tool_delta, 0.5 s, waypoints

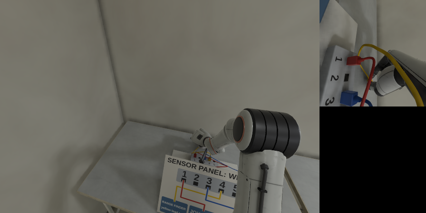R 305 784 624, 45 83 34, -61 0 79, 1, tips 21 51 176, 23 84 178, 10 63 91, -14 59 81, -31 59 73. Base. Camera 815, 0 58 81, 100 0 0

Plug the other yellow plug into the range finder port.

R492501479495500500499t501507498i500495499m500499500r500500500l501500500 B500500500
